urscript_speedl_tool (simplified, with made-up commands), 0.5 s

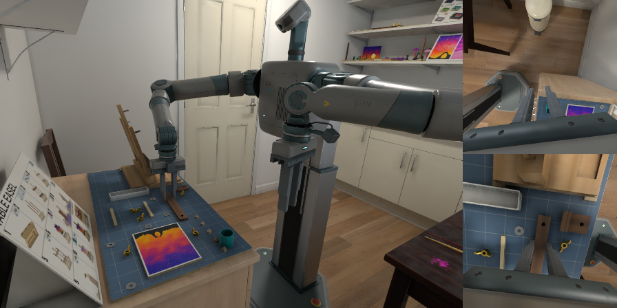R -230 502 941, 0 100 0, 86 0 51, 29. L 157 308 575, -1 100 0, -69 0 -73, 30. Base. Camera 1324, 2 31 95, 100 -5 0

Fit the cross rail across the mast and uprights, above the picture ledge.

right: speedl(in_tool([0.003, 0.001, -0.038, -0.01, 0.01, 0.00]), a=5)
right: rq_move(255)
left: speedl(in_tool([0.000, 0.000, 0.000, 0.00, 0.00, 0.00]), a=5)
left: rq_move(196)
set_base([0.000, 0.000, 0.000])
